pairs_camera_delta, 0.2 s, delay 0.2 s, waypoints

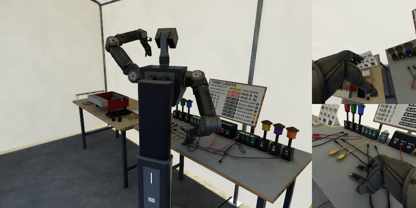R 223 286 1573, -40 75 52, 58 -23 78, 15, tips 14 20 90, 14 59 92, 6 36 62, -8 34 55, -17 32 50. L -67 -420 1809, 0 96 28, -38 26 -89, 81, tips 13 10 103, 18 -89 104, 3 -90 105, -11 -90 102, -24 -88 86. Base. Camera 1570, 0 -96 -28

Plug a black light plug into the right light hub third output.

R: position x=-11 y=+20 z=+25 rotation rx=+0.1 ry=-2.0 rz=-0.1 grip=+1 thumb thumb_x=+0 thumb_y=+0 thumb_z=+0 index index_x=-1 index_y=+0 index_z=+0 middle middle_x=+0 middle_y=+0 middle_z=+0 ring ring_x=+0 ring_y=+0 ring_z=-1 little little_x=+0 little_y=+1 little_z=-1 | L: position x=+1 y=+0 z=+0 | base forward=+0 left=+0 turn_left=+0.0
